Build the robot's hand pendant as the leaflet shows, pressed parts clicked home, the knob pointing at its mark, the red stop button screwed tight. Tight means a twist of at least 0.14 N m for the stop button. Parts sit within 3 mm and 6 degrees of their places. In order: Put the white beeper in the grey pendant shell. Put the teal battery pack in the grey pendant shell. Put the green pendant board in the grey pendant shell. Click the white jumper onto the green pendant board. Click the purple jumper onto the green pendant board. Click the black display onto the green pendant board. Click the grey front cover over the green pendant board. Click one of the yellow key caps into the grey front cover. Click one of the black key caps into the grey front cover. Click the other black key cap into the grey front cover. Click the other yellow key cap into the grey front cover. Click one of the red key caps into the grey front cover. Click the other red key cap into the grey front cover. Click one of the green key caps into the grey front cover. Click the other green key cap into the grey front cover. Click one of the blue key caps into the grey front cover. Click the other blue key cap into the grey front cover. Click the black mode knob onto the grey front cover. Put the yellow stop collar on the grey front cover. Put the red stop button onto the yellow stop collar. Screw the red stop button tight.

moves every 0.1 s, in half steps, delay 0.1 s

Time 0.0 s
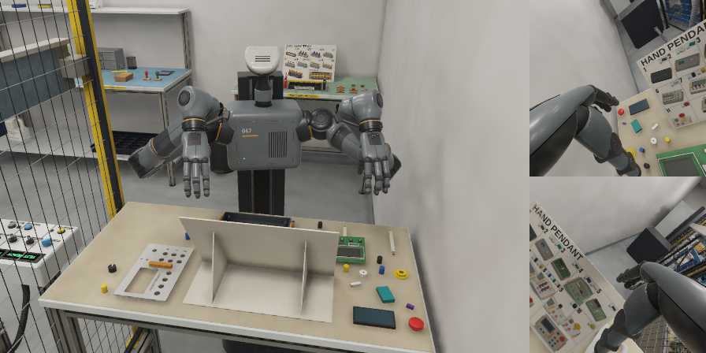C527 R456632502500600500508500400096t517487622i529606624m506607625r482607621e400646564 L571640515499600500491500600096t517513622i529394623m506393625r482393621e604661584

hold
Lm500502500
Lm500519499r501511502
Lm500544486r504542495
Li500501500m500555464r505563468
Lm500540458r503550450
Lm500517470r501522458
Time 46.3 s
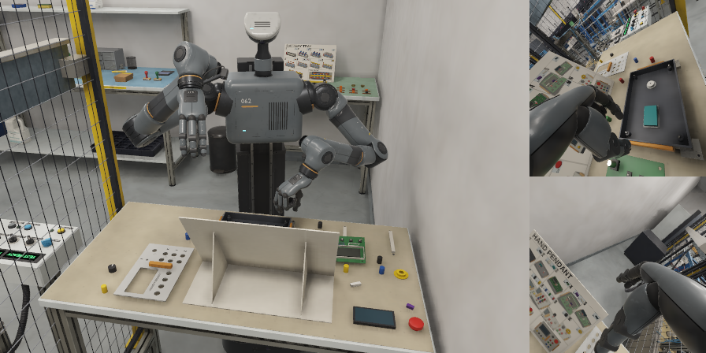C527 R456604502500600500508500400096t517487622i529606623m506607625r482607621e400618564 L517685549499600501590500544023t517481623i526426625m506456574r487460567e602663618

L532502488500470500500t500501500i500499500
L530504487500470500500t500505500i501495500e494506528
L528504486500470500500t500501500i500499500
R500500500 L527504488500470500500t500505500i500495500
L529504489501470498500t500501500i500499500
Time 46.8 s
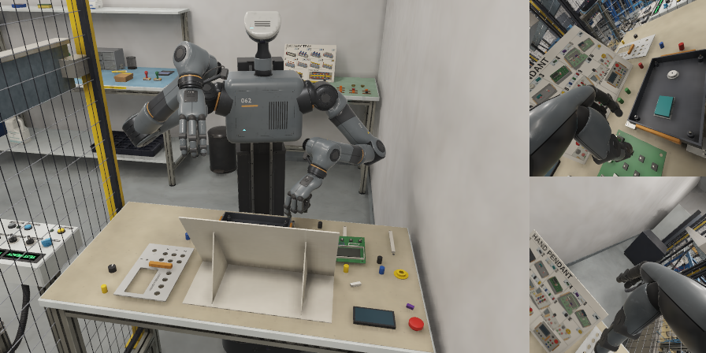C527 R456603502500600500508500400096t517487622i529606623m506607625r482607621e400618564 L526686546499600500574501568030t517486623i526421625m506456575r487460567e602664625

L531502489499470497500t500505500i500495500
L531504489498470499500t500501500i500499500
L530504487500470500500t500506500i500495500
L529504484500470500500t500501500i500499500
L528504486500470500500t500505500i500495500
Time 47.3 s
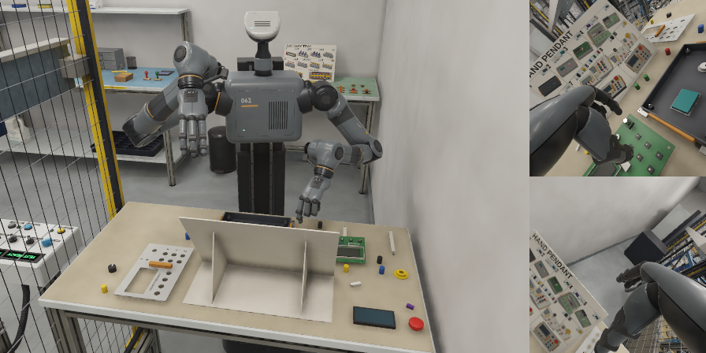C527 R456603502500600500508500400096t517487622i529606623m506607625r482607621e400618564 L534687542499600500551500586037t517490623i527417625m506456575r487460567e600666631

L528506486501470498500t500501500i500499500
L530508487499470497500t500506500i500495500
L530508487498470499500t500501500i500499500
L529518489500470500500t500502500i500498500
L527530488500472500500t500499500i500501500
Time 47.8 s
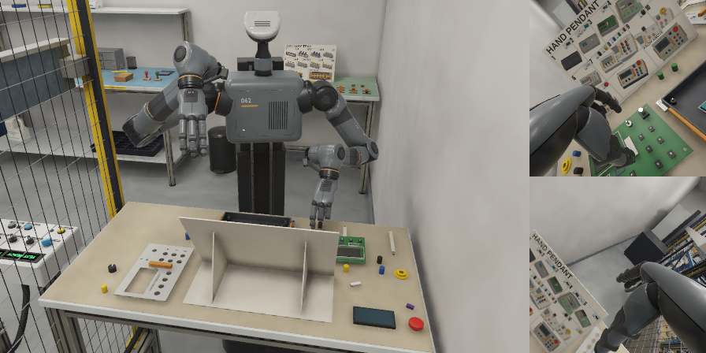C527 R456603502500600500508500400096t517487622i529606623m506607625r482607621e400618564 L543689538499600500525501597045t517495623i527412625m506456575r487460567e597669633

L525540487500474500500
L525546489500476500500
L518542493499482497500t501498500i500503500r500500499
L510528498499490497500t501500500i500501500
L504514500500496500500t500499500
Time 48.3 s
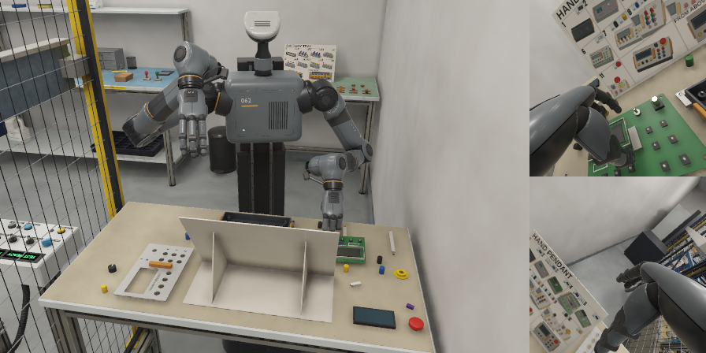C527 R456603502500600500508500400096t517487622i529606623m506607625r482607621e400618564 L550699536499600500502500600043t517494623i527414625m506456575r487460567e593671637

hold
hold
L500502500i500501500
L500508500499500497500t500497500i500504500
L497516501498500495500t501487500i499514499m500500498r500500498
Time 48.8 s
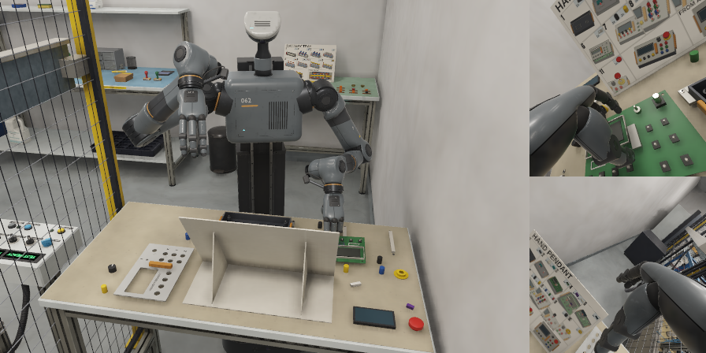C527 R456603502500600500508500400096t517487622i529606623m506607625r482607621e400618564 L550701535499600500500500600042t517494623i527415625m506456575r487460566e593672638

L497520503498502495500t500497500i500502500m500500501r500500501
L497524503500502496500t500496500i500503500m500500499r500500501
L499526502t499504500i500495500m500500501
L500526500
L498524499
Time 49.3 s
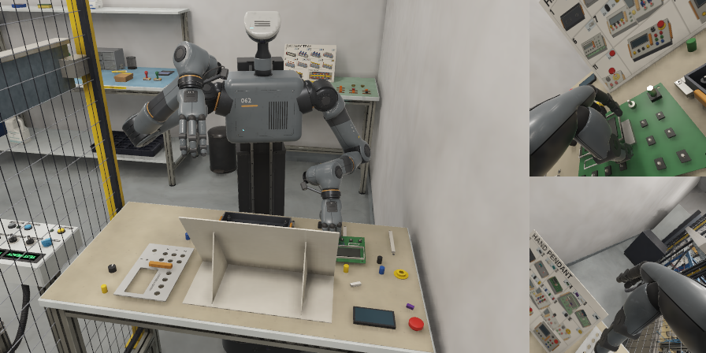C527 R456603502500600500508500400096t517487622i529606623m506607625r482607621e400618564 L550707536503600499501501600034t517488624i527420625m506456575r487460567e592672639

L500516500
L500508500498500499500
hold
hold
hold
